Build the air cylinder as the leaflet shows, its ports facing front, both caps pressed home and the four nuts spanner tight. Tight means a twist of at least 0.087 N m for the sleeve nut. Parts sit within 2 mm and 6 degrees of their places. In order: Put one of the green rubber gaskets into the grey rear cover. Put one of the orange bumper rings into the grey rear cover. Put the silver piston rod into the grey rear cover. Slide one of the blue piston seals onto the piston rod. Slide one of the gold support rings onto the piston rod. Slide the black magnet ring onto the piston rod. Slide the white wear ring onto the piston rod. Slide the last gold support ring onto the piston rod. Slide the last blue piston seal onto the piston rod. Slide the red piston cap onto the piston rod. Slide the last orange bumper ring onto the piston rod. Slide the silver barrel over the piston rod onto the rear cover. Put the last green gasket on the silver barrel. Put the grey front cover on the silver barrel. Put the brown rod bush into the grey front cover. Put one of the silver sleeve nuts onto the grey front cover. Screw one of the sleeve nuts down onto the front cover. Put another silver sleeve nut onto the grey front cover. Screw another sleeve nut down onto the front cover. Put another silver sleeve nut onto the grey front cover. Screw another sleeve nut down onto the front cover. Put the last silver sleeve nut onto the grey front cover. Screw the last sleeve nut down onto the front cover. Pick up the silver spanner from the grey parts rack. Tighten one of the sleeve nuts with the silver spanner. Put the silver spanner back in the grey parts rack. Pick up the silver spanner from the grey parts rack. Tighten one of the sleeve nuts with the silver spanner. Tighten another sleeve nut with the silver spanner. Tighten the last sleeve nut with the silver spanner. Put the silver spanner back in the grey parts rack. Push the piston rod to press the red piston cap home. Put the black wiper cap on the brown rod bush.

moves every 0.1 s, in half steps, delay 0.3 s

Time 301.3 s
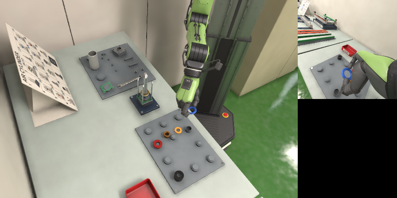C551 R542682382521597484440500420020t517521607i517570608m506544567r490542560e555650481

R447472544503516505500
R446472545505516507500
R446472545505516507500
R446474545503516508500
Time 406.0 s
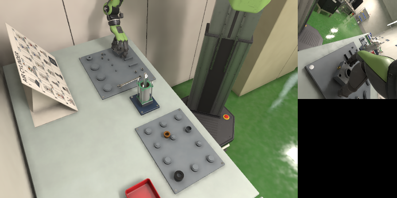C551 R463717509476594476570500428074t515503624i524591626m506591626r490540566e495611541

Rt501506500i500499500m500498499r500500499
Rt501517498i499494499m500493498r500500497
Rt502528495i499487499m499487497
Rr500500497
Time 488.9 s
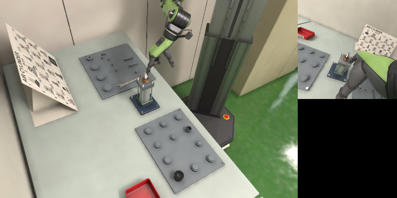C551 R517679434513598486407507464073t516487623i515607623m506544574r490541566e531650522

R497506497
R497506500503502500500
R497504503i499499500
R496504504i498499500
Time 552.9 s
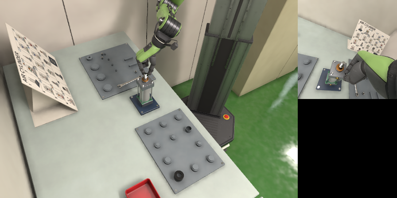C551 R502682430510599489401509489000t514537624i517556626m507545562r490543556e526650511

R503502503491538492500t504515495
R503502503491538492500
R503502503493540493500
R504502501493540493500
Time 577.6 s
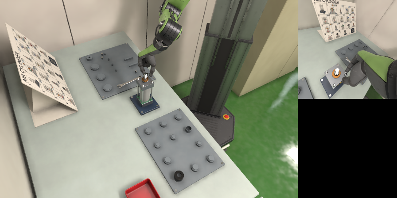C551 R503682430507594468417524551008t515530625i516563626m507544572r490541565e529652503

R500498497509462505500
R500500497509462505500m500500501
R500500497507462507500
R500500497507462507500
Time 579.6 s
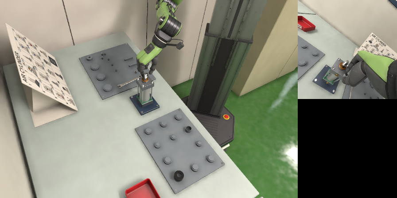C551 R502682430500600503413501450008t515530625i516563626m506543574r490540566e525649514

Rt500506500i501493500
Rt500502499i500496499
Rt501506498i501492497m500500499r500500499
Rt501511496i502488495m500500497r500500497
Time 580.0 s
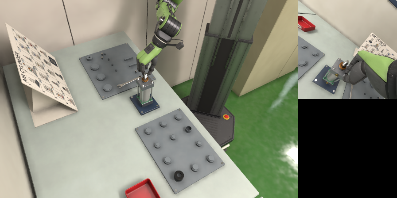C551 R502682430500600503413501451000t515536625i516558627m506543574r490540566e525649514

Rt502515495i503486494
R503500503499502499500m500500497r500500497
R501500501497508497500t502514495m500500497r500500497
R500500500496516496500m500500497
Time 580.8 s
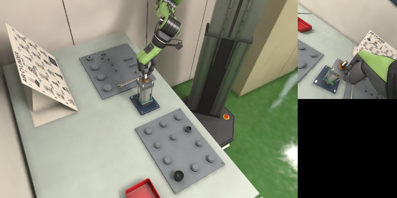C551 R502682430502600500409502458000t515537624i517557626m507543569r490540561e525649514

R500500503491538489500m500500497r500501498
R500500503491538492500
R500500503491538492500t504512496m500501498r500501499
R503500503491538492500
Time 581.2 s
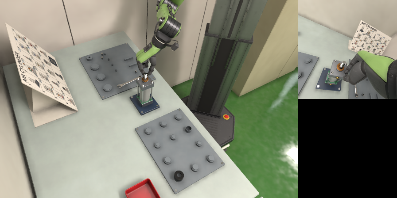C551 R502682430510599490401508486000t514537624i517557626m507544565r490542557e526650511

R503500503491538492500
R501500501493538493500
R501500501493538493500
R503498503493538493500
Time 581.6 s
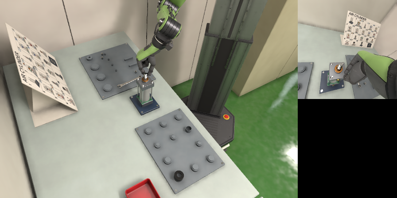C551 R502682430512597481402514512000t515539624i518554625m507545563r490543556e527651509

R503498503493538493500
R504498501493538493500
R504498501494532495500
R503500500496524496500t503508498i501491497
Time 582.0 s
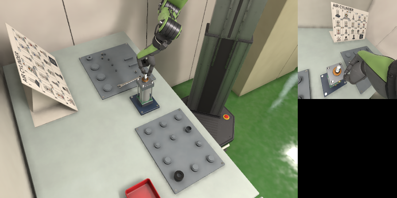C551 R503682430510596472410520538000t515539624i518554625m507545563r490543556e528652505

R503500500499512499500t501502499i500497499
R503498500500504500500t500499500i500501500
Rt500496500i500504500m500500501
Rt500495500i500504500
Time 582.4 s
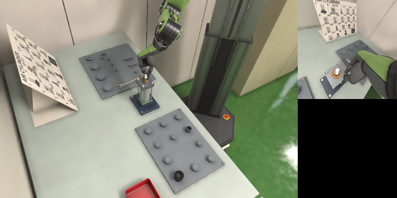C551 R503682430507594467418524553000t515540624i518554625m507545563r490543556e529652503

R500500500t500494500i499506499m500499503r500499502
Ri498505500m500499505r500499505
Rt500496501m500499507r500499505
R500500500500498500500r500499506
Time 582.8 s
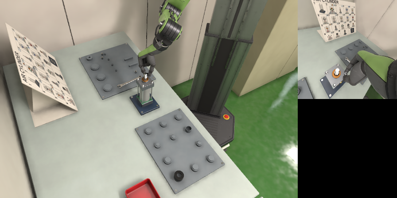C551 R503682430507594467419524553001t515535624i518559625m507544564r490542556e529652503

R500500500501492501500m500500505r500499505
R500500500503482503500m500500502
R499498499504472504500m500500502
R500498497506464505500
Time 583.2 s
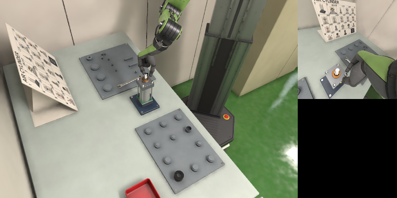C551 R503682430507595468417524551007t515530625i516563625m507543572r490540564e529652503

R500500497507462507500
R500500497507462507500
R500500497507462507500
R500498497509462508500
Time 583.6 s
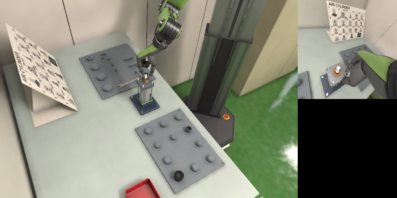C551 R503682430511596473408520534008t515530625i516563625m507543574r490540566e528652505

R501500499509462508500
R500500497509462508500
R501500496509462508500
R503500497509462508500
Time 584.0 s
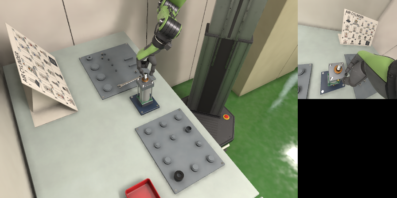C551 R503682430512598484401513505008t515530625i516563626m507543574r490540566e526650509

R501500499509464511500
R501498499509464511500
R503498497509464511500
R503500497509464511500
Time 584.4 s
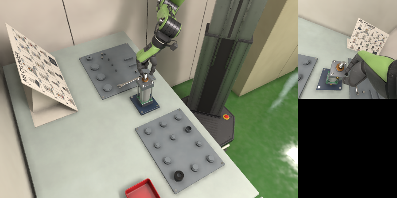C551 R503682430509599492402508482008t515530625i516563625m507543574r490540566e526650511

R503500497508470510500
R503500500505478507500
R503500500502488504500
R501500499501496501500
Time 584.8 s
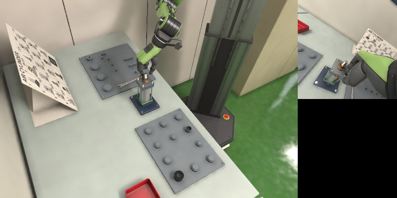C551 R502682430502600501411502455008t515530625i516563625m507543574r490540566e525649514

hold
hold
R500500500t500505500i500496500
Rt500506500i500495500
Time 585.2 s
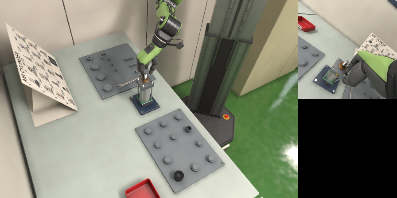C551 R503682430500600502413501451008t515530625i516563625m507543574r490540566e525649514

Rt500506500i501495500
Rt500505500i501495500
Rt500502499i500498499
R500500500497508497500t501506498i501493498m500500499r500500499
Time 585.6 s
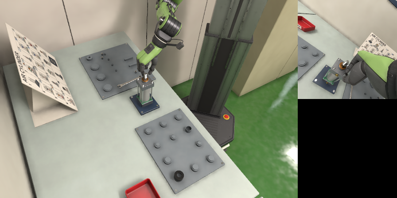C551 R502682430500600502413501451001t515535625i516559626m507543574r490540566e525649514

R499500501494518495500t501511496i501489496m500500497r500500497
R499500501494526492500t501513495i502487495
R500500503492532490500m500500497r500500497
R500500503491536489500t501513496i502487496m500500497r500500497
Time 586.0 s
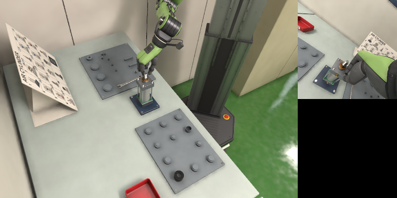C551 R502682430502600500410502456000t515536624i516558626m507543573r490540564e525649514

R500500503491538489500t502513496m500500497
R500500503491538489500m500500497r500501497
R500502503492538490500
R500502503491538492500m500500497r500501497
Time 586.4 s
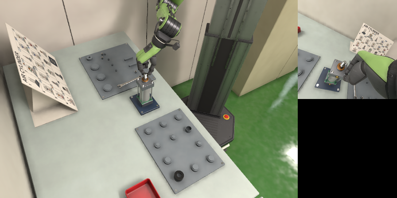C551 R502682430508600494403506476000t515537624i516557626m507543569r490540561e525649512

R500502503491538492500
R503502503491538492500m500500497r500501498
R503500503491538492500
R503502503493538493500
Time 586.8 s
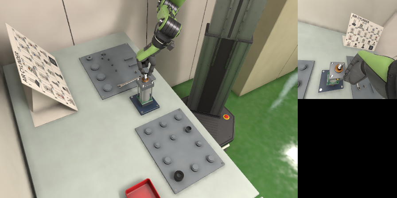C551 R502682430512598483401513506000t515537624i516557626m507543566r490542557e526650509

R503502503493538493500i502487495m500501499r500501499
R504500501493538493500t501513496i502488495
R503500500494536495500t501510497
R503500500494532495500t502510497m500501499
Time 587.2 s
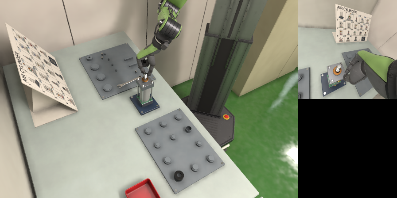C551 R503682430511596474407519532000t515540623i516554625m507544564r490543556e527651506

R503500500496524496500t502507497i501492497
R503498500499514499500t501502499i500497499m500499500
Rt500499500i500501500m500499501
Rt500498500i500502500
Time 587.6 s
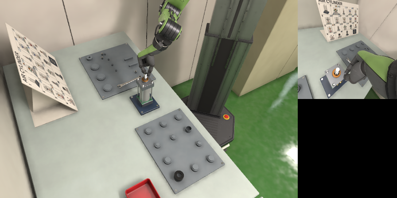C551 R503682430507594468418524551000t514540624i516554625m507545563r490543555e529652503

Rt500497500i499503500
Rt500496500i499504500
Rt500494500i499505500m500499505r500498504
Rm499499507r500497506
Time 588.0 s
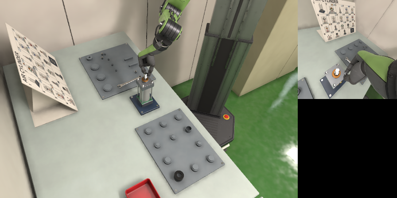C551 R503682430507594468419524553000t514538624i516558625m507544564r490543555e529652503

Rt501496501m499499507r500497507
Rm500500505r500499506
R500500500500498500500m500500502r500500504
R500500500501490501500t500499500m500500502
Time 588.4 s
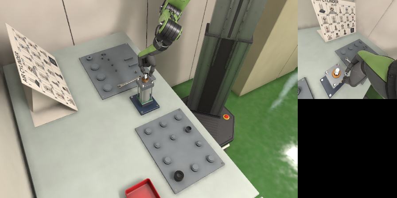C551 R503682430507594468419524553006t514532624i515563625m506543570r490540561e529652503

R500498500503482503500m500501502r500500501
R499498499504472504500
R499498499506466505500r500500501
R499500499507462507500
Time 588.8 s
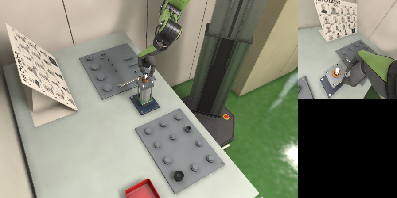C551 R503682430508595469415523548007t515531624i515563625m506543573r490540565e529652504

R500500497507462507500
R500498497507462507500
R500498497509462508500
R501500499509462508500
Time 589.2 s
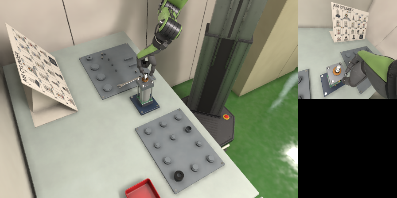C551 R503682430511597477405517525008t515530624i515563625m506544574r490540566e527651507

R501500499509462508500
R503500497509462508500
R501500496508462510500
R501500496508462510500
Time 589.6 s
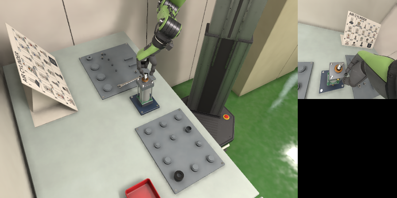C551 R503682430511598486401511499008t515530624i515563625m506544574r490540566e526650510

R501498499509464511500
R501498499509464511500
R503500497509466511500
R503502497508470510500
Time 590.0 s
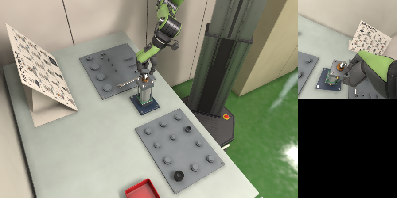C551 R503682430508600494403506475008t515530624i515563625m506544574r490540566e525650512

R504502498506478508500
R503500500504488504500
hold
hold
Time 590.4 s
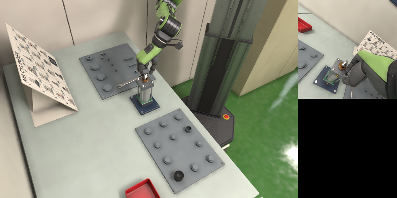C551 R503682430500600502412501452008t515530624i515563625m506544574r490540566e525649514

Rt500504500i500497500
Rt500505500i500496500
Rt500505500
Rt500504500i500496500
Rt500504500i500501500
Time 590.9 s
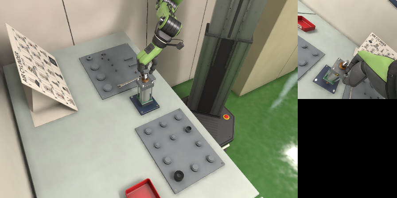C551 R503682430500600503413501451005t515532624i515561625m506544574r490540566e525649514

Rt500504500i500501500
Rt501503499i501496499
Rt501507497i502490497m500500497r500500498
Rt501512495i502486495r500500497
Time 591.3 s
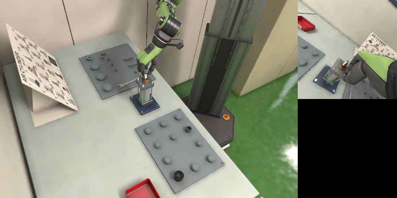C551 R503682430500600503413501451000t515537625i516560625m506544574r490540566e525649514

Rm500500497
Rm500500497r500500497
R500500500497508497500i502489496m500500497r500500497
R499500501494518495500m500500497
R499500501494526492500t502512496m500500497r500501497
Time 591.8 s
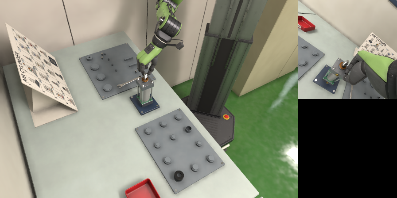C551 R503682430500600503413501451000t515538624i516558625m507544571r490540563e525649514

R499500501492532490500
R499500501491536489500m500500497r500501497
R500500503491538489500
R500500503491538489500m500500497r500501498
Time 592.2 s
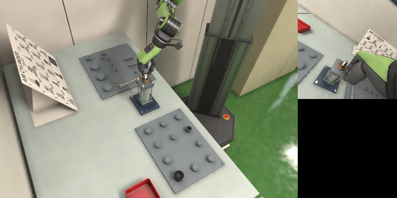C551 R503682430504600498407504463000t515537624i516558625m507544567r490541559e525649513

R500500503491538492500
R500500503491538492500
R500500503491538492500
R500502503491538492500
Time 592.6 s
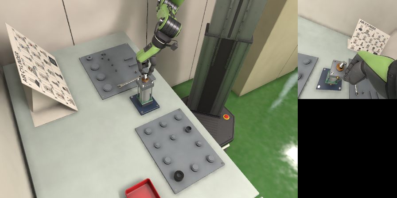C551 R503682430510599491401509486000t515538624i516558625m507544564r490542557e526650511

R501502501491538492500
R501500501493538493500
R503500503493538493500
R503502503493538493500
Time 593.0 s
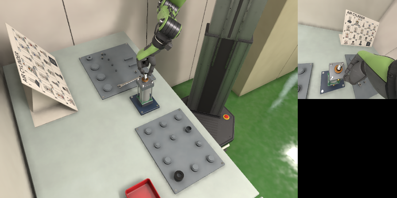C551 R503682430512597479402515516000t515537624i516558625m507544563r490542556e527651508

R503502503494538495500
R503500503496532496500
R503500500496524496500t502509497i501492498m500501499r500501499
R503500500t500503499i500497499m500501500r500501500
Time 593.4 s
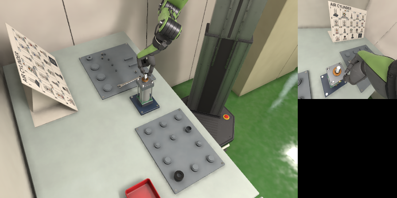C551 R503682430509595471411521541000t515537624i516558625m507544563r490542556e528652504

Rt500499500i500501500m500499500r500499500
R501500501500500500500t499495500i499504500m500499501r500499501
Rt500495500i500505500
Rt500494500m500500503r500499503
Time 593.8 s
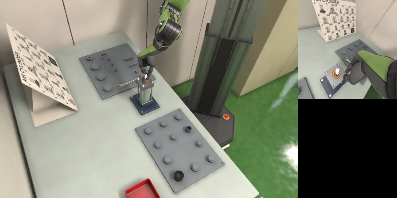C551 R503682430507594467418524553000t515539623i516556625m507545563r490543556e529652503

R500500497500498500500t500496501i499502501m500500506r500499505
R499500499501492501500t500497501i499502501m500500506r500499506
R500498500503482503500m499500506r500499506
R500498500504472504500m499500505
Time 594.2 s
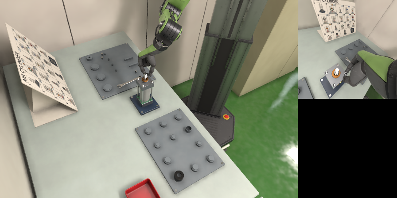C551 R503682430507594467418524553005t515533624i516561625m507544565r490541558e529652503

R499498499506464505500
R499498499507462507500m500500502r500500501
R500500497509462505500
R500500497507462507500
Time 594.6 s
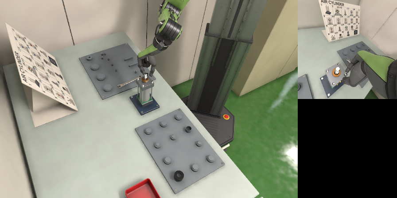C551 R503682430510595471411521540008t515530625i515563626m506544573r490540565e528652505

R500498497509462508500
R500498497509462508500
R500500497509462508500
R503500497509462508500
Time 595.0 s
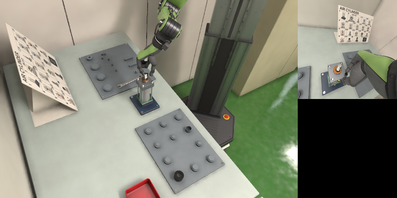C551 R503682430512597480402515515008t515530625i515563626m506544574r490540566e527651508

R503500497508462510500
R503500497508464510500
R501500499509464511500
R501498499509464511500
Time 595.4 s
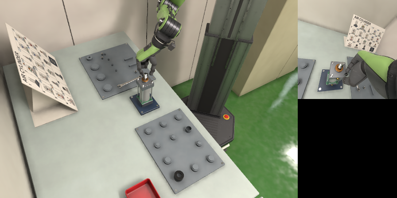C551 R503682430510599490401509488008t515530625i515563626m506544574r490540566e526650511

R503500497509464511500
R503500497508470510500
R501500499506478508500
hold
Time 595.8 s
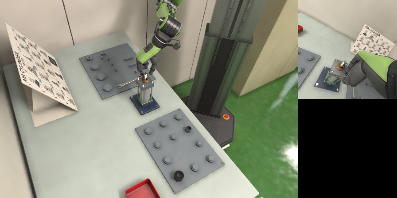C551 R502682430504600498407503463008t515530625i515563626m506544574r490540566e525649513

R501500499501496501500
hold
hold
Rt500505500i500495500
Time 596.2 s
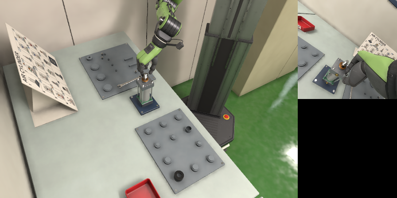C551 R502682430500600502413501451008t515530625i515563626m506544574r490540566e525649514

Rt500506500
Ri501494500
Rt500505500i501494500
Rt500502500i500498500
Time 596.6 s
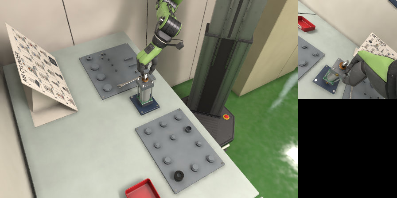C551 R502682430500600503413501451003t515534625i516560626m506544574r490540566e525649514

R501500501t501505498i501494498m500500499
Rt502510496i502489496m500500497r500500497
Rt502513495i503486494
R500500500500502500500m500500497r500500497
R500500500497508497500t501513496i502486495m500500497r500500497
